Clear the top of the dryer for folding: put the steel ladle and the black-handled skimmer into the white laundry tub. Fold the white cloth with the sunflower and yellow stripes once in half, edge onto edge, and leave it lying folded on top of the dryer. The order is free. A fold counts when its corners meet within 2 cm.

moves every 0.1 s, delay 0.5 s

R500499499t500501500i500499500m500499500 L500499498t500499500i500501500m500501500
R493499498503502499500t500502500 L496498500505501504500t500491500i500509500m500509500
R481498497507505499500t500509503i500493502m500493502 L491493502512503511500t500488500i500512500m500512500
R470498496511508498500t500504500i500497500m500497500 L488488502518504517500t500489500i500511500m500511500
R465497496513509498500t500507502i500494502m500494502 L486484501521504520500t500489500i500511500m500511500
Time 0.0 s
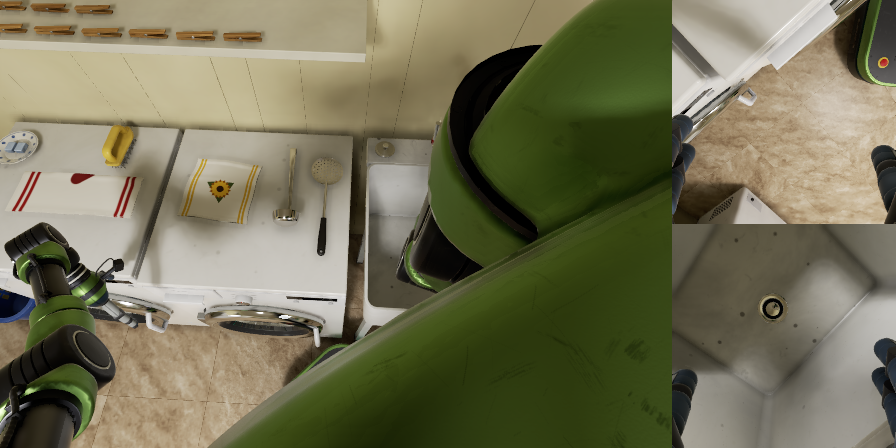C564 R588714369500600500434500575126t500425646i512574647m488574647e544651302 L366714300500600500567500425126t500575645i512426647m488426647e408627253

R459497495515512498500t500497498i500501499m500501499 L480481504520505519500t500489500i500511500m500511500
R447497495521518501500t500503501i500497501m500497501 L468475511515506516500t500489500i500511500m500511500
R434497496525527506500t500498498i500502498m500502498 L458465514511507513500t500489500i500511500m500511500
R426497496526535512500t500504501i500498500m500498500 L456454508510508514500t500489500i500511500m500511500
R423496496522542518500t500498499i500502499m500502499 L462446495510508516500t500489500i500511500m500511500
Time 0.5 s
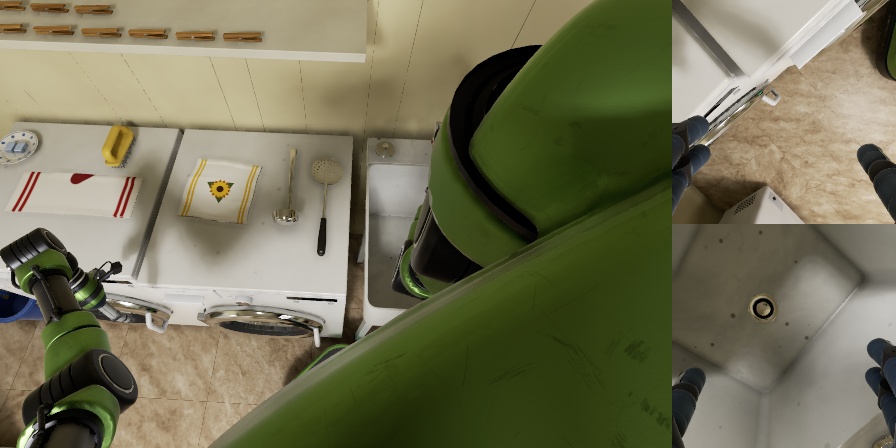C564 R581714368502600508438495578120t500431647i512569648m488569648e542652297 L362712302488598514563518425108t500563646i512438647m488438647e414636245

R424496495516548524500 L470440485510508518500t500489500i500512500m500512500
R425495495507551528500t500497499 L477437477508508519500t500489500i500512500m500512500
R426495497497551529500 L483436474507508519500t500488500i500512500m500512500
R425495499488547527500 L487436472506507519500t500488500i500512500m500512500
R424496501480542523500 L490438470505506519500t500488500i500512500m500512500
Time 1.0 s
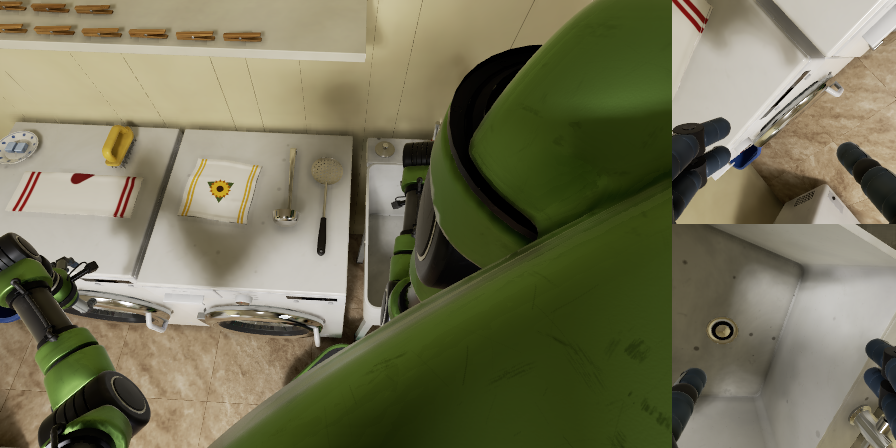C564 R556713368506592538470466589118t500433647i512568647m488568647e535655279 L347698306469588536548547426075t500547646i512454647m488454647e417641239

R424496501476535517500 L494439468504505519500t500494498i500505499m500505499
R426495501473528511500 L498441466503505518500t500498500i500502500m500502500
R429495501475523506500 L502442465502504518500t500494499i500504499m500504499
R433495500480522502500 L504446465502503517500t500486496i500511497m500511497
R435495499487524501500 L505455470502502514500t500499500i500501500m500501500
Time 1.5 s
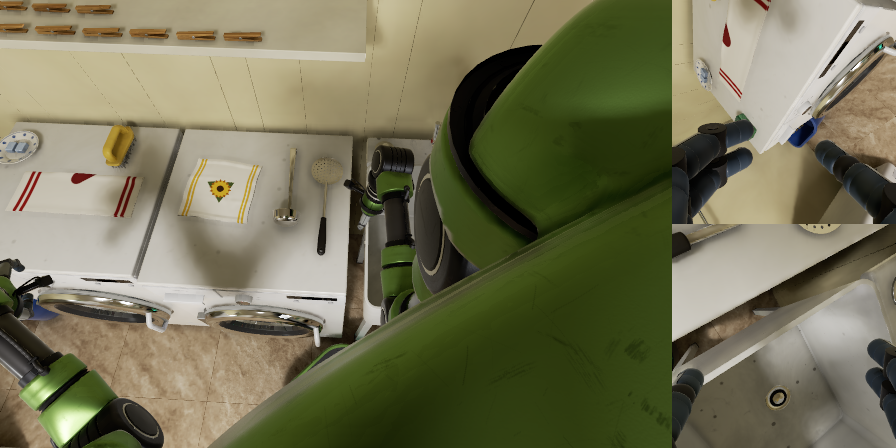C564 R523711368502593538549466581122t500430646i512569647m488569647e534655274 L338671298452572550524566428042t500530646i512471647m488471647e422646230

R437495499493527501500 L504471480501501509500t500502501i500500501m500500501
R437496499498529501500
R437496499500530501500
R445497499501527501500
R464497500501518502500
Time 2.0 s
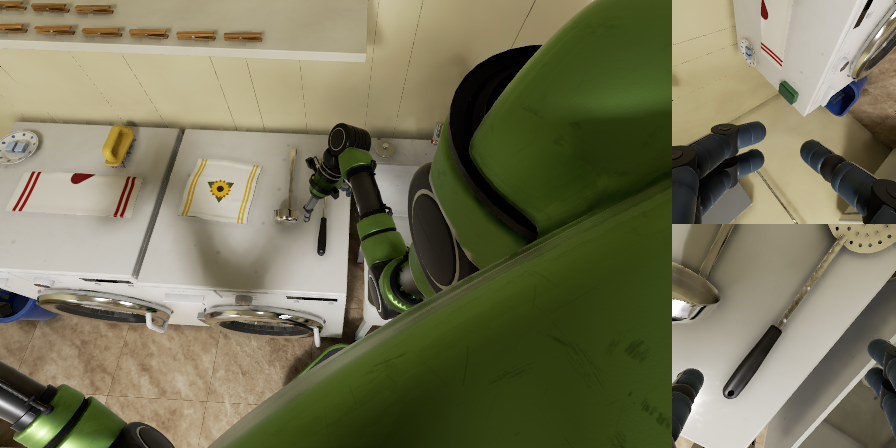C564 R493710367500600504581497559122t500430646i512569647m488569647e531654291 L337646283439555556501572430020t500518644i512481645m488481645e428650222

hold
hold
hold
R501499500
R500499500500500500500
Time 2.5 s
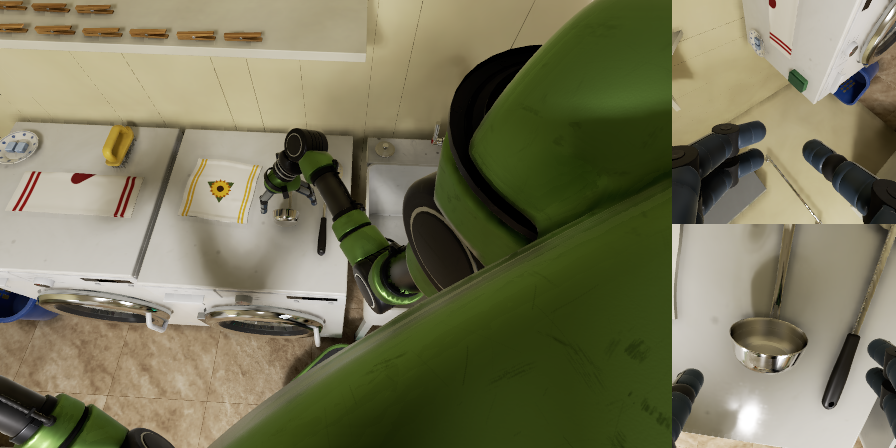C564 R467709367501600500598499522122t500430646i512569647m488569647e526653295 L337641280436552557496572431027t500523646i512478647m488478647e430651220

R500500500t500502500i500498500m500498500
R500512500t500510500i500490500m500490500
R501526500t500511500i500489500m500489500
R501536500t500511499i500490499m500490499
R501536500t500510499i500490499m500490499
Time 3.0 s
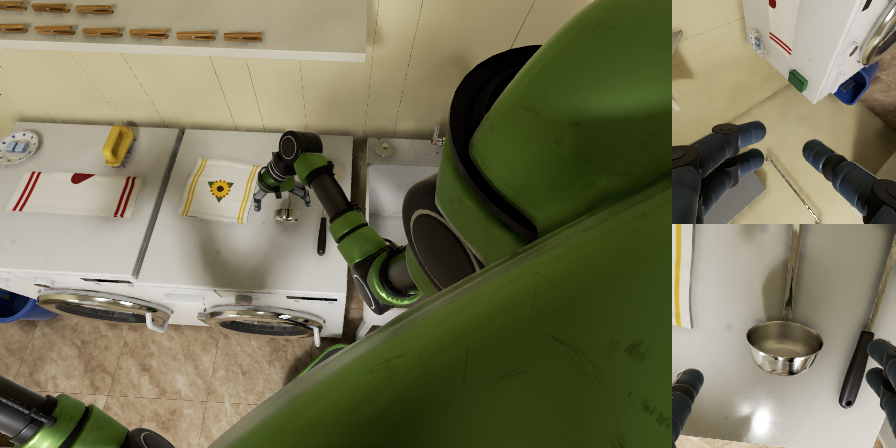C564 R465708367500600500598500518122t500430646i512569647m488569647e525653294 L337641280436552557496572431027t500523646i512478647m488478647e430651220

R501534500t500511500i500489500m500489500 L501499499
R501531500t500512500i500488500m500488500
R501522499t500513500i500488500m500488500
R501511499t500512500i500488500m500488500
Rt500503500i500488500m500499500
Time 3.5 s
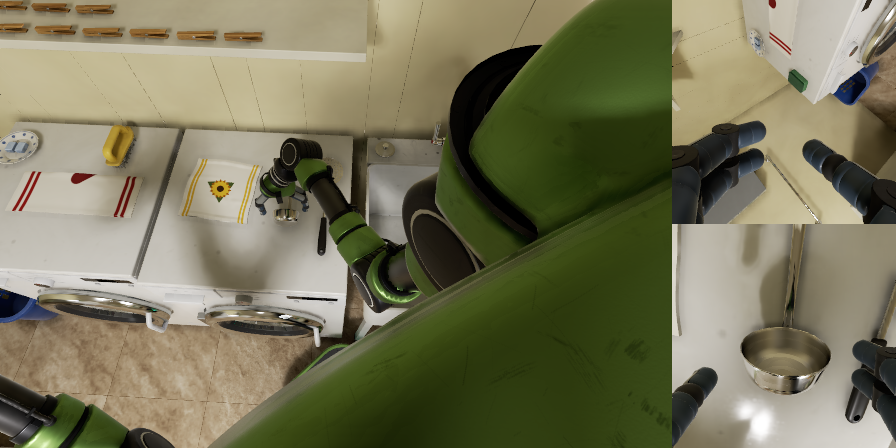C564 R465717367500600500598500518098t500442646i512557647m488557647e525653295 L337641280436552557496572431027t500523646i512478647m488478647e430651220

Rt500498500i500488500m500501500
Ri500488500
Ri500488500
Ri500488500
Rt500504500i500499500m500497500
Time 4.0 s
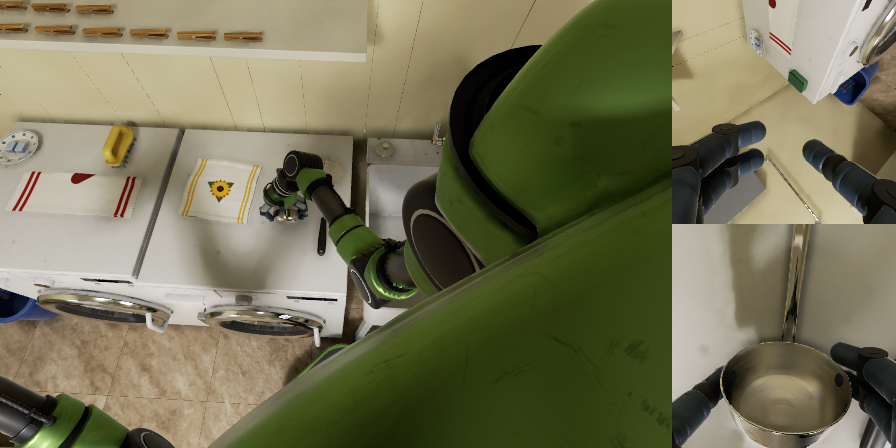C564 R465727367500600500598500518069t500456645i512540647m488545647e524652297 L337641280436552557496572431027t500523646i512478647m488478647e430651220

Rt500516498i500493497m500488499
Rt500528495i500487495m500478498
Rt500530493i500482493m500474496
Rt500526494i500487495m500471496
Rt500525494i500490497m500464494
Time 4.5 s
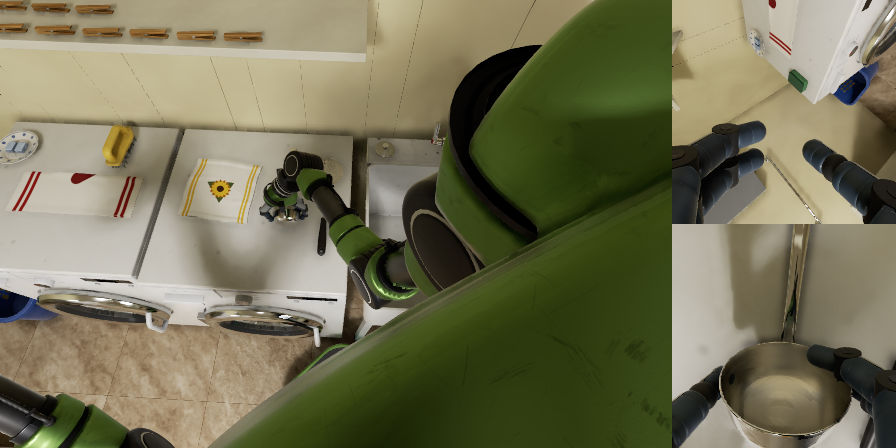C564 R465727367500600500598500518064t500454645i512524647m488546647e524652297 L337641280436552557496572431027t500523646i512478647m488478647e430651220

Rm500462494
Ri500497500
hold
hold
hold
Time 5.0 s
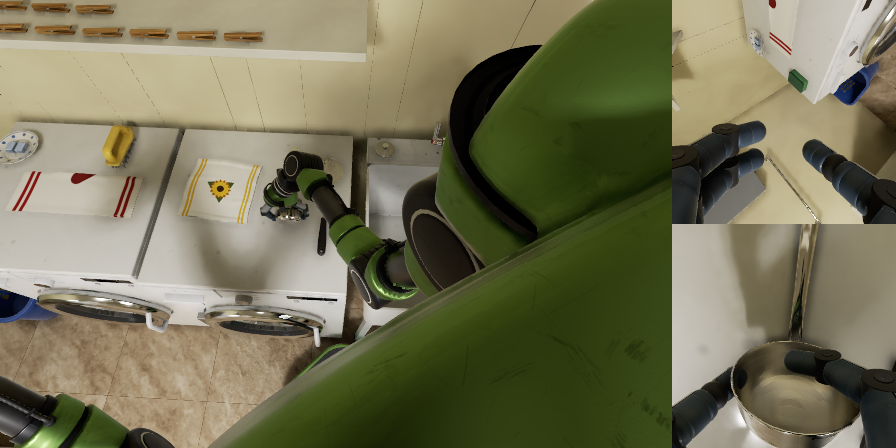C564 R465727367500600500598500518048t500464644i512508640m488550646e524652297 L337641280436552557496572431027t500523646i512478647m488478647e430651220

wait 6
R501498499
hold
hold
hold
R500480499501500496500
R502461499501500493500
R509446499502498490500
R522447497502496490500
R541459496502492491500
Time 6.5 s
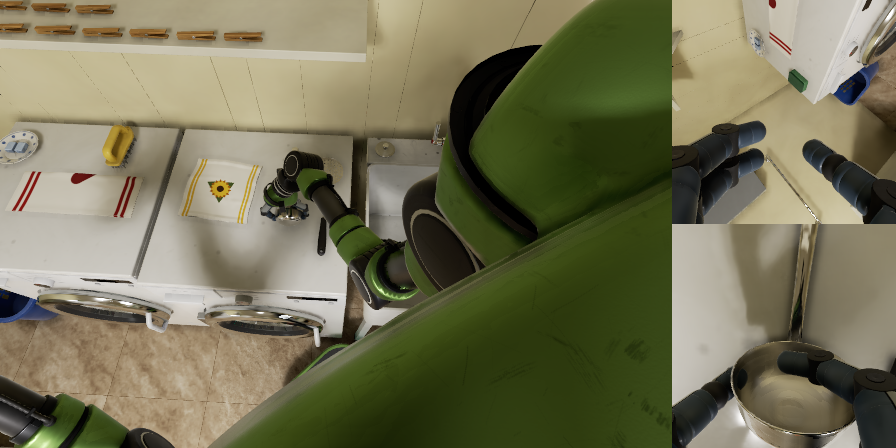C564 R465727367500600500598500518046t500464644i512504640m488550646e524652296 L337641280436552557496572431027t500523646i512478647m488478647e430651220

R559473494502488492500
R572485494502486494500
R577492494501484495500
R579494494501484496500
R578495493502484496500
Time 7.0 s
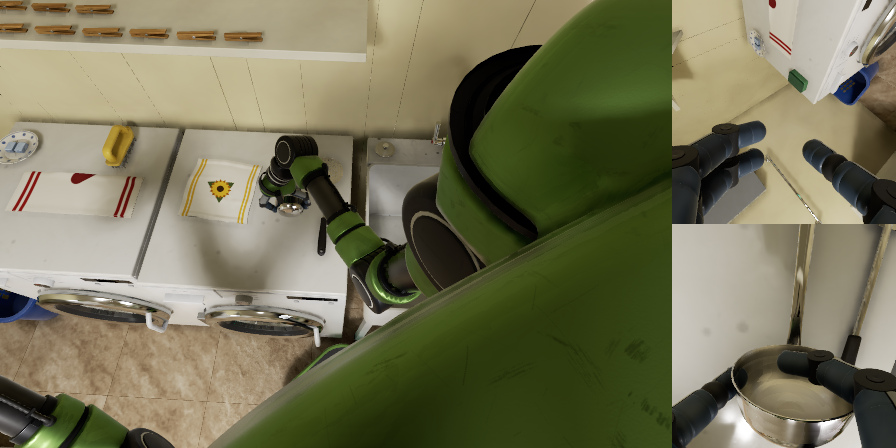C564 R469710367510599503597489521046t500464644i512504640m488550646e524653295 L338641280436552557496572431027t500523646i512478647m488478647e430651220

R578495493507486496500
R578495492512489496500
R579495491516490496500
R578496489518490494500
R578497487518489491500
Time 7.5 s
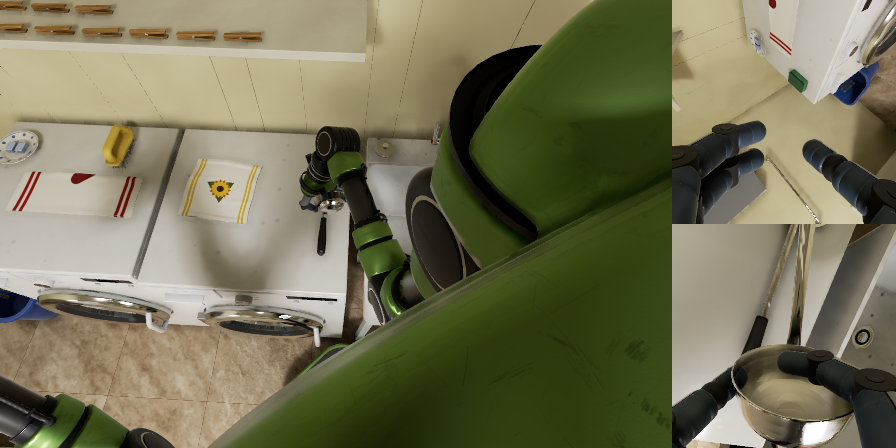C564 R499704365516598508590482540046t500464644i512504640m488550646e531655286 L337641280436552557496572431027t500523646i512478647m488478647e430651220

R577498484517488489500
R576499481514487486500
R575500479511485483500
R575500478506483481500
R575501478502481480500
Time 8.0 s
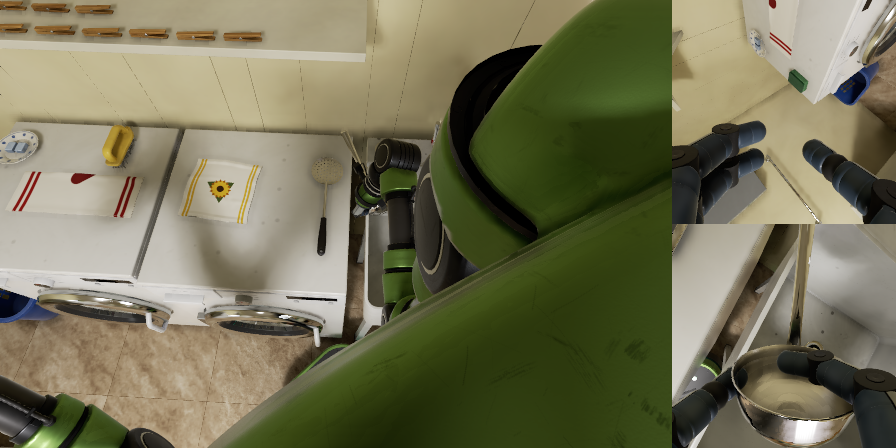C564 R532702362518594529581468550046t500464644i512504640m488550646e535655271 L337641280436552557496572431027t500523646i512478647m488478647e429651220

R576501478496480481500
R576501478492480482500
R577500479487480485500
R576501479484480488500
R572506481482483494500
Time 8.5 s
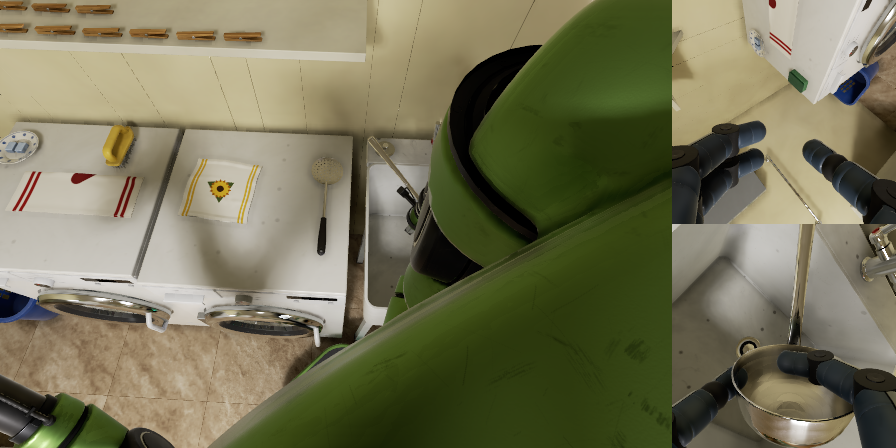C564 R564702355528582550559444558046t500464644i512504640m488550646e527653258 L337641280436552557496572431027t500523646i512478647m488478647e429651220

R565514482481486500500
R550526487482492507500
R533537491484497511500
R517544496486502513500
R508545498487504513500
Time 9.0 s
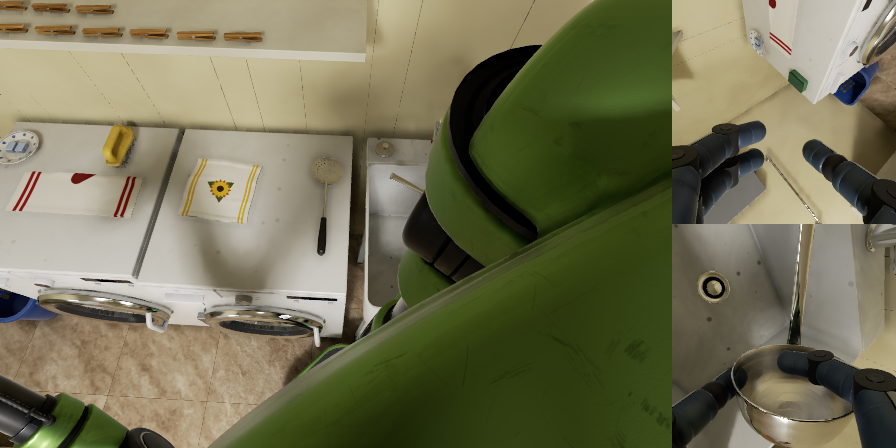C564 R596702346531583547526445579046t500464644i512504640m488550646e526654267 L337641280436552557496572431027t500523646i512478647m488478647e429651220

R503544500488504512500
R501544500489504511500
R500544500493503508500
R500544499496502505500
R500544498
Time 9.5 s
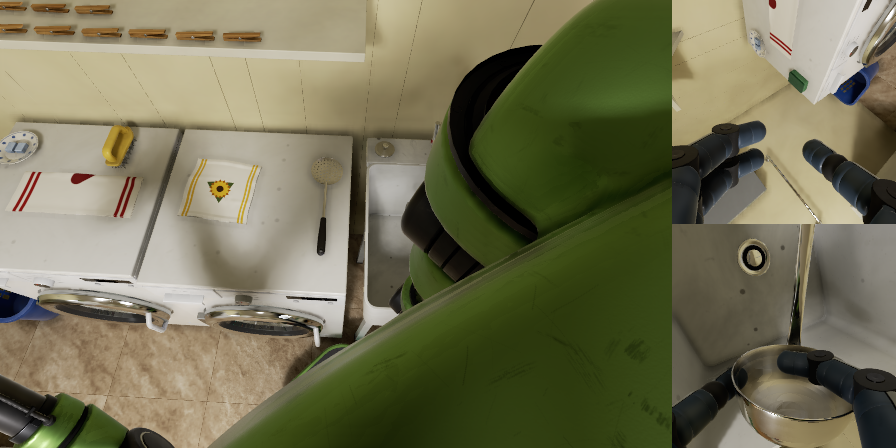C564 R613716342517594528524468592046t500464644i512504640m488550646e541655284 L337641280436552557496572431027t500523646i512478647m488478647e429651220

R500544498499500501500
R500544498499500500500
R500543499499500500500
R500538500499500500500
R500532500
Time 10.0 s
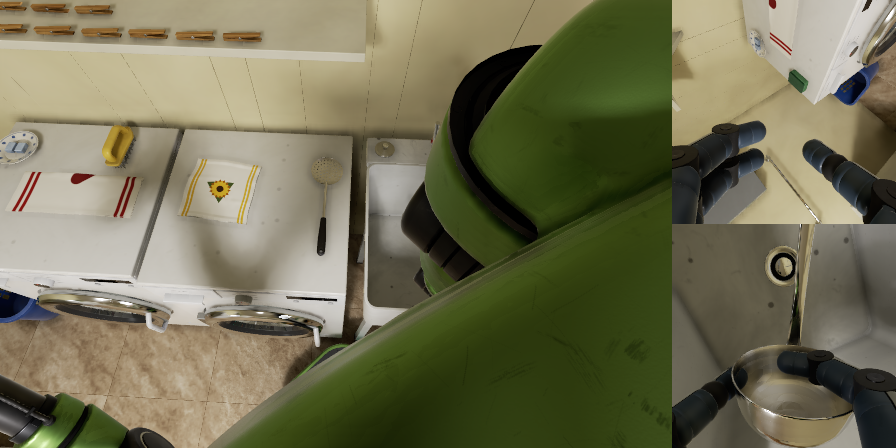C564 R613736342505599516531484594045t500464644i512504640m488550646e553651294 L337641280436552557496572431027t500523646i512478647m488478647e429651220

R500528499
R500519498
hold
R499502498
Rt500522495
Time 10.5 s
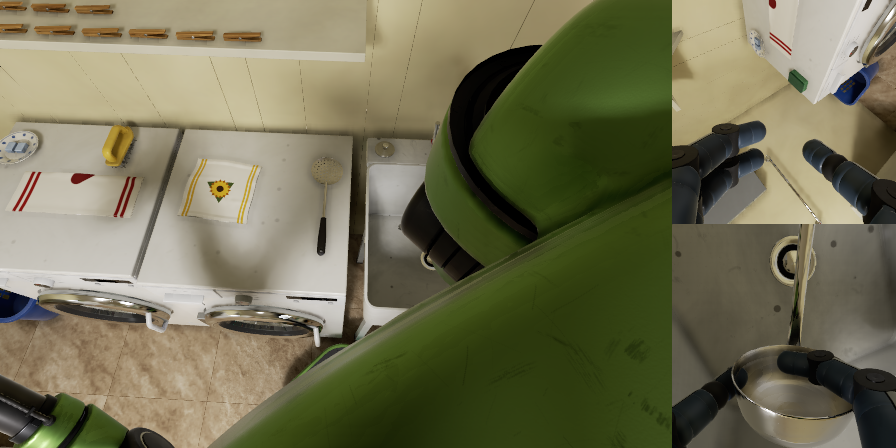C564 R613755342505599514531486594045t500464644i512504640m488550646e563647303 L337641280436552557496572431027t500523646i512478647m488478647e429651220

hold
hold
R500501499e504499504 L500501499
R500506499e503504503 L500506499e500507500
R501512499e502512502 L500513498e500514500
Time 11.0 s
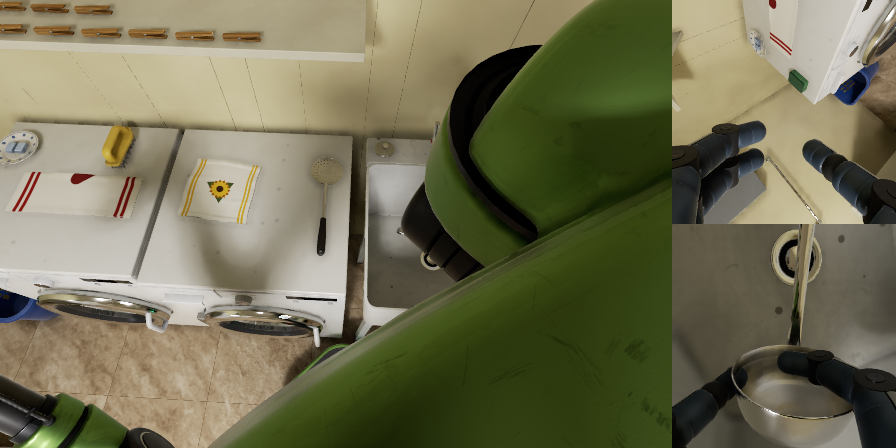C564 R613761341505599514531486594045t500464644i512504640m488550646e572640311 L337641280436552557496572431027t500523646i512478647m488478647e429651220

R500520499e505516505 L500521498e501521499
R501526499e514510513 L500527498e502525498
R500531499e513514512 L500532498e503528498
R500531499e507520507 L500532498e503529498
R500529499e501527501 L500529498e501529499
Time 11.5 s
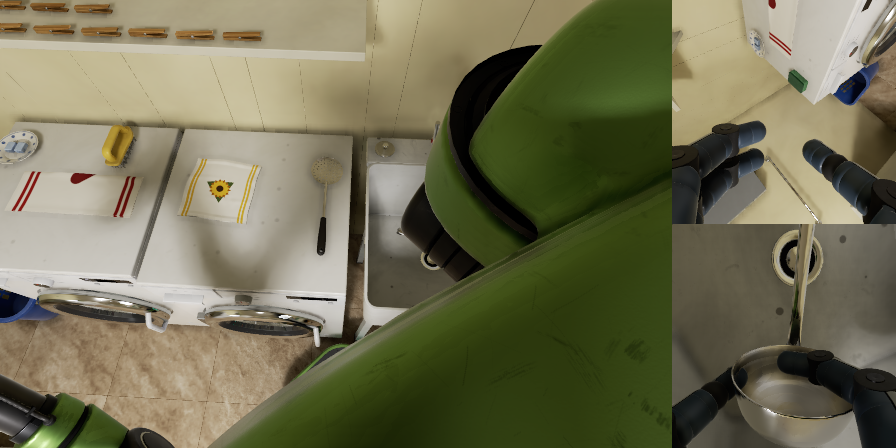C564 R613762341505599513531486594046t500464644i512504640m488550646e573639312 L337641280436552557496572431027t500523646i512478647m488478647e429650220

R501528500e500528500 L500528498e500528500
R501527500e500528500 L500527498e500528500
R500529500e500528500 L500529499e500528500
R500528500e500528500 L500528499e500528500
R500528500e500528500 L500528499e500528500
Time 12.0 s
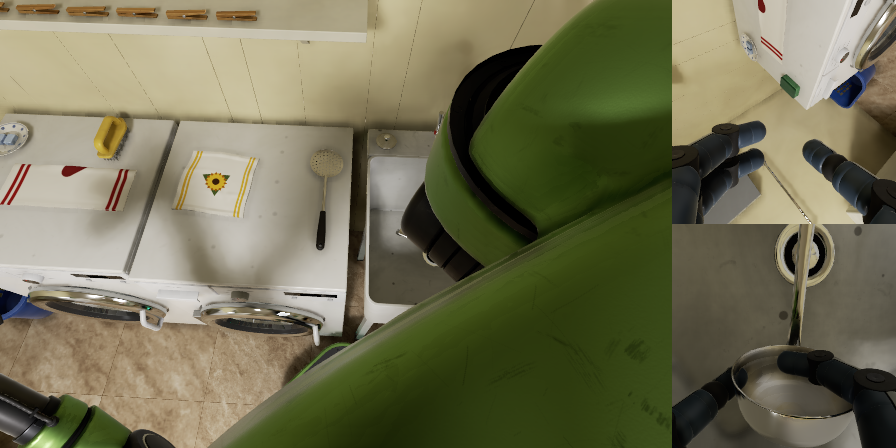C564 R612763341505599514531485594046t500464644i512504640m488550646e576635315 L337642280436552557496572431027t500523646i512478647m488478647e430650219

R501528499e500528500 L500527498e500528500
R501528499e500528500 L499528498e500528500
R501528499e500528500 L499528498e500528500
R500527500e500528500 L499528498e500528500
R500524500e492535494 L500524498e499527501
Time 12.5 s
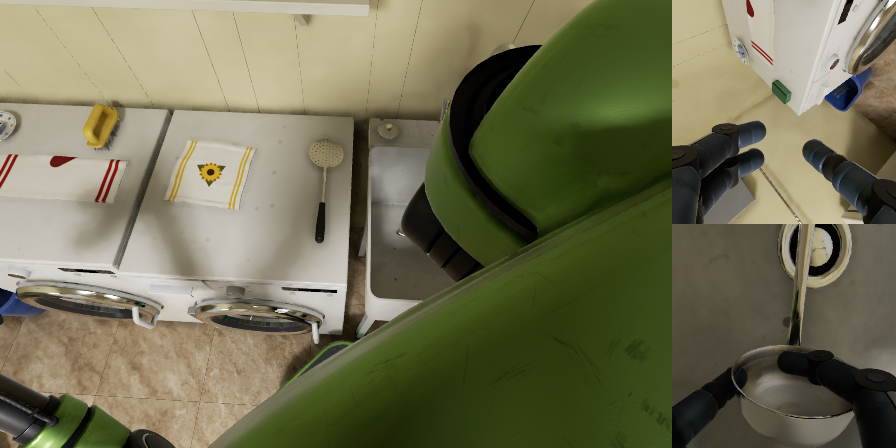C564 R613762341505599514531485594046t500464644i512504640m488550646e577635315 L337642280436552557496572431027t500523646i512478647m488478647e430650219

R500518500e484539486 L500518498e498523502
R500511499e487528489 L500510499e498515501
Re494513495
R500500498500500500500e500502500
Re501499501
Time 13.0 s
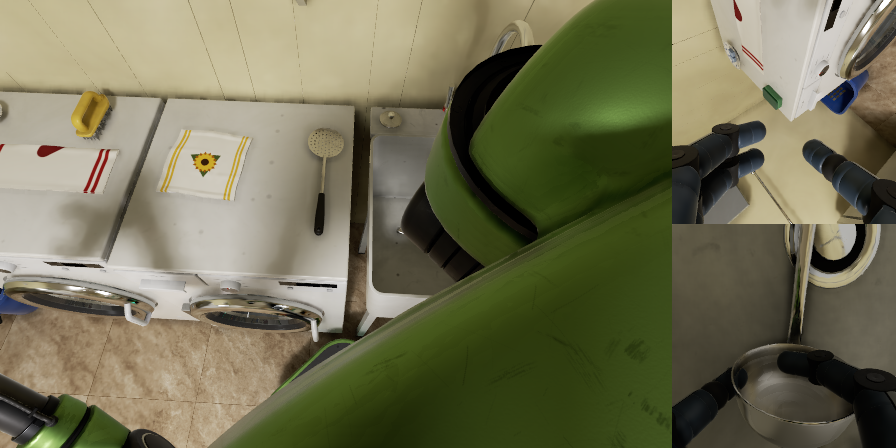C564 R613762341505599514531486594046t500464644i512504640m488550646e577635315 L337642280436552557496572431027t500523646i512478647m488478647e430650219

Re501500501
hold
Rt500521496m500469496
R499500499t500510499m500483499
Rt500499500m500500501 L500500498
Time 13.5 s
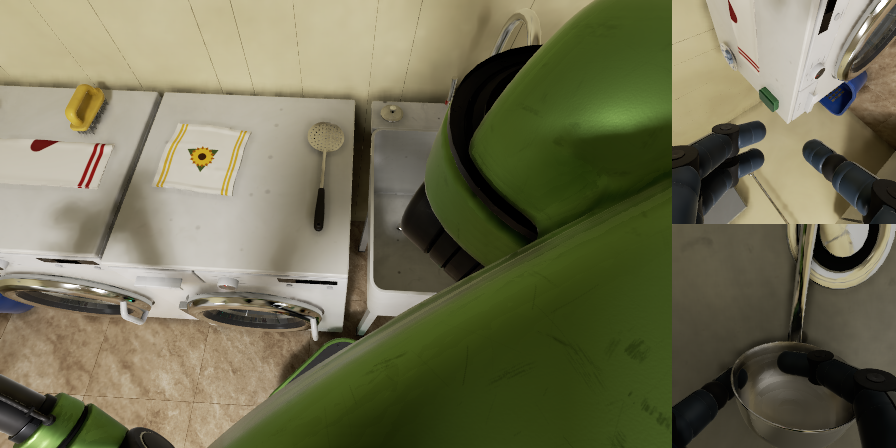C564 R613761342504599513531486594046t500464644i512504640m488550646e573639312 L337641280436552557496572431027t500523646i512478647m488478647e429651220

Rt500498500i500502500m500501500
Rt500497499i500503500m500502500
R500500499t500496500i500505501m500502500
Rt500491500i500517503m500508500
Rt500483501i500535506m500516500
Rt500481501i500539507m500514500
Rt500487501i500537504m500510500
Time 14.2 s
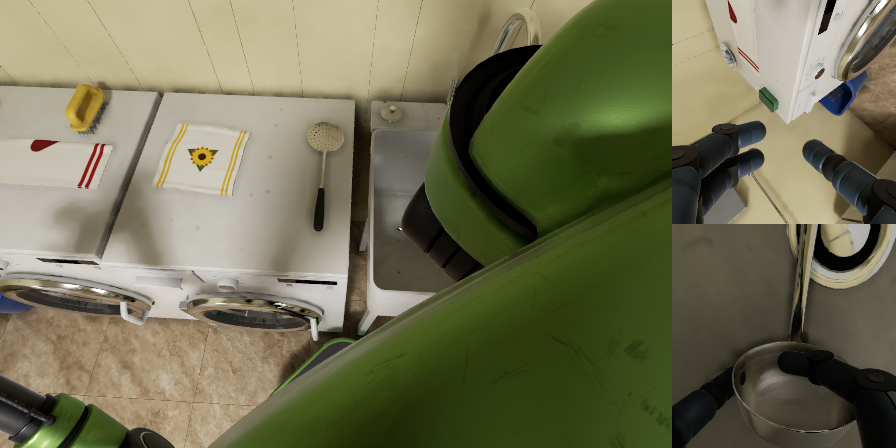C564 R613761342504599513531486594049t500463644i512505640m488553646e573639312 L337641280436552557496572431027t500523646i512478647m488478647e429651220

Ri500525500m500502500
Rt500498500m500497500
Ri500506499m500494500
Rm500493500
Rm500493500
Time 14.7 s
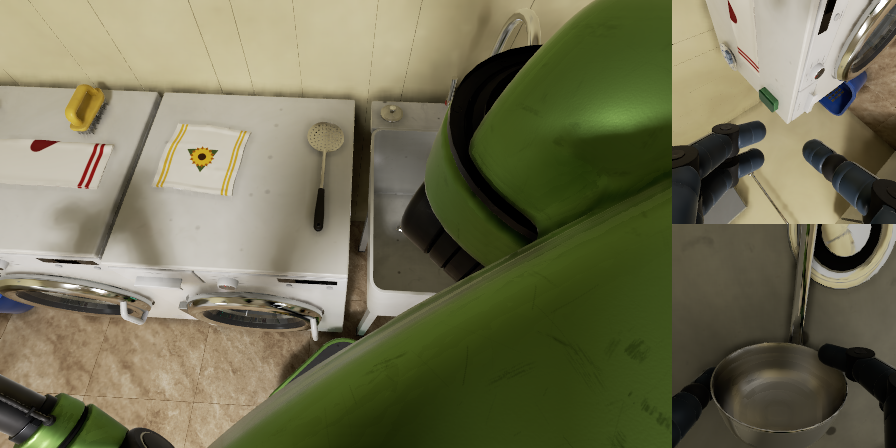C564 R613761342504599513531486594092t500445645i512539647m488568646e573639312 L337641280436552557496572431027t500523646i512478647m488478647e429651220

Rm500494500
hold
hold
R500497500t500501500i500499500
R503487502497500503500t500510500i500491500m500491500
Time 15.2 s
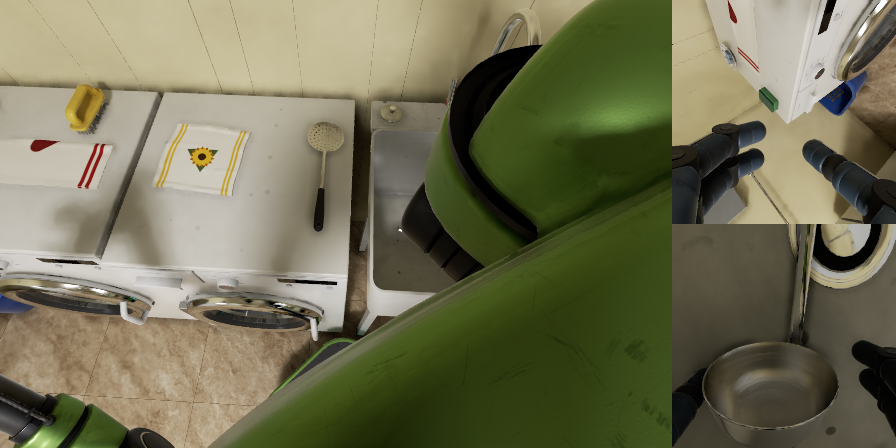C564 R613761342504599513531486594102t500441645i512558647m488563647e573639312 L337641280436552557496572431027t500523646i512478647m488478647e429651220

R507475505494500507500t500512500i500488500m500488500
R511464509492500509500t500512500i500488500m500488500
R511460509493500509500t500496500i500488500m500488500
R512456510495500506500i500488500m500488500
R512453510i500488500m500488500
R514448512501500499500t500508500i500499500m500499500
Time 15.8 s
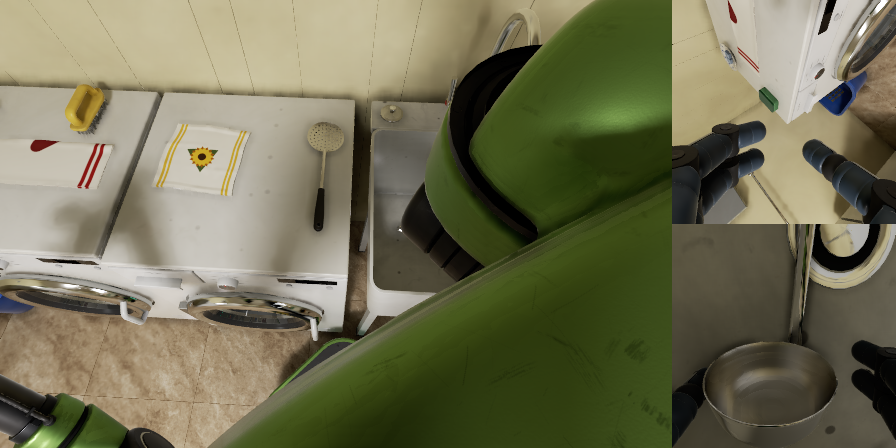C564 R613760342504599513531487594096t500443645i512556647m488557647e573640312 L337641280436552557496572431027t500523646i512478647m488478647e429651220

R515446513504499496500t500520499i500496499m500496499
R515446513509498490500t500506500i500497500m500497500
R515446512514496485500t500508500
R513444510517495482500t500505500
R511439509517494481500t500505500
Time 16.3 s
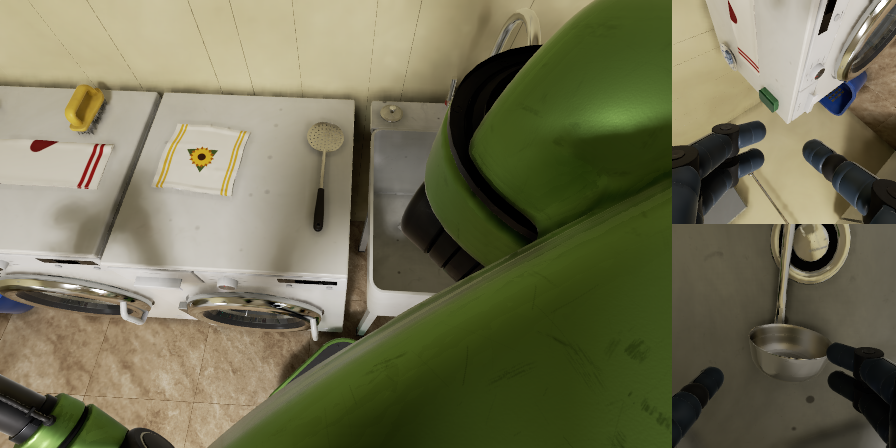C564 R618744346494600504532498595076t500445646i512538647m488538647e574638313 L337641280436552557496572431027t500523646i512478647m488478647e429651220

R508434506516493480500t500505500m500499500
R505431504515492480500i500498500m500498500
R503428501513492480500t500512498i500491499m500491499
R500426500512492480500t500502500i500499500m500499500
R491429502516497482500t500501500i500502500m500501500
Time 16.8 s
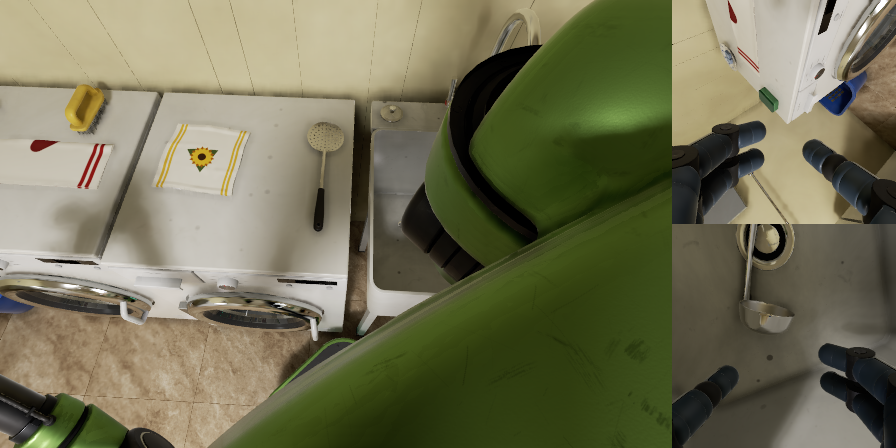C564 R625721352508598517527481594058t500459646i512533646m488534646e562647302 L337641280436552557496572431027t500523646i512478647m488478647e429651220

R479435506524503485500
R462454513534512494500
R448474519540520504500
R437491522535524513500
R431498522526524518500
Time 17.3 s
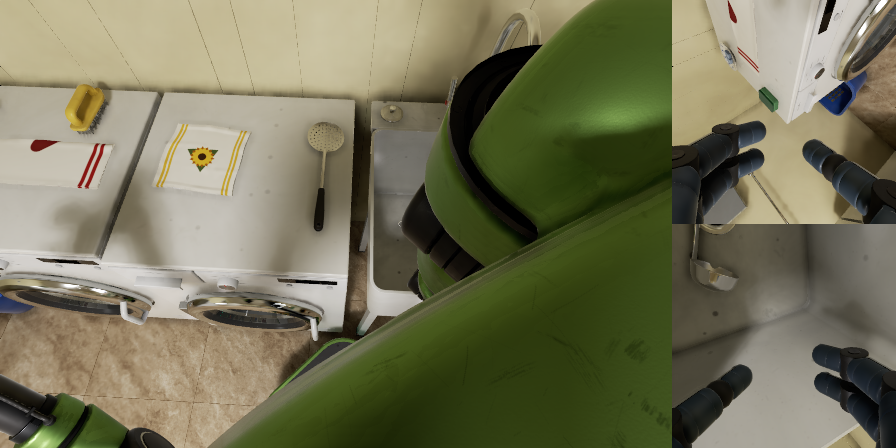C564 R628691355532587539508457590042t500469645i512528646m488529646e550653291 L337641280436552557496572431027t500523646i512478647m488478647e429651220

R428501519516522517500
R426502515510520515500
R425503510506519513500
R424502507505518512500
R424502506504517512500
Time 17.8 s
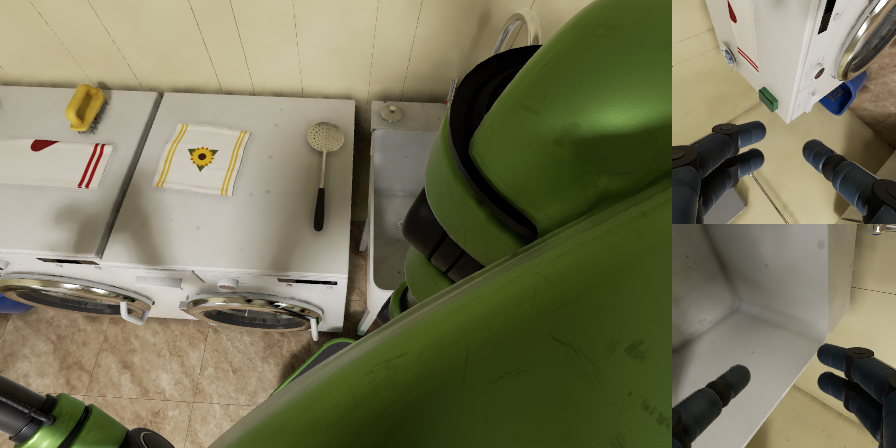C564 R612673362548561564518423561049t500466645i512533646m488532646e534655277 L337641280436552557496572431027t500523646i512478647m488478647e429651220

R424502506503517512500
R425502506501517512500
R425502506500517512500
R425502505499517513500
R427501503498517516500
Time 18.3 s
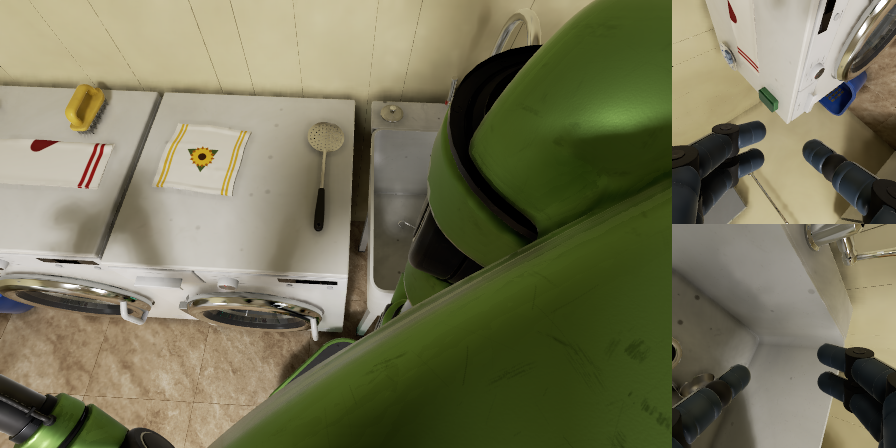C564 R581673368554561557550422537049t500466645i512533646m488532646e530654267 L337641280436552557496572431027t500523646i512478647m488478647e429651220

R430501499495517521500
R434500495493517528500
R438500491489516533500
R441500488485514536500
R443500486480511534500
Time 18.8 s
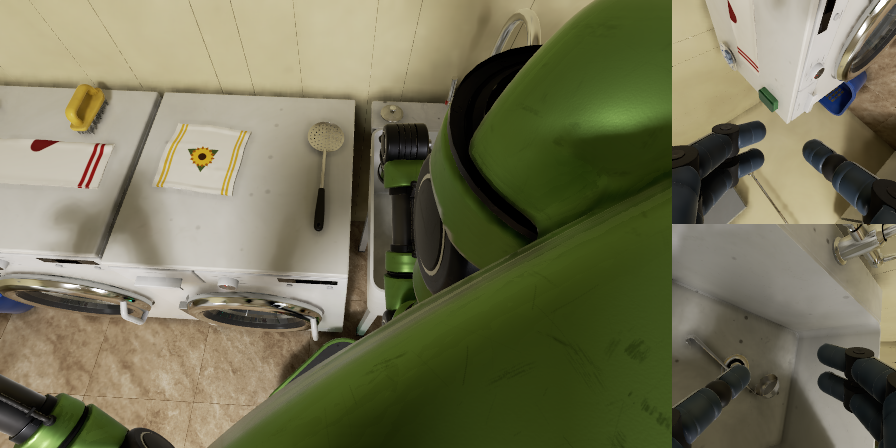C564 R549674371557569544569431520049t500466645i512533646m488532646e535655269 L337641280436552557496572431027t500523646i512478647m488478647e429651220

R443500486478508531500
R443501485482508531500
R445501485490510533500
R459501487496510526500
R478500491499507516500
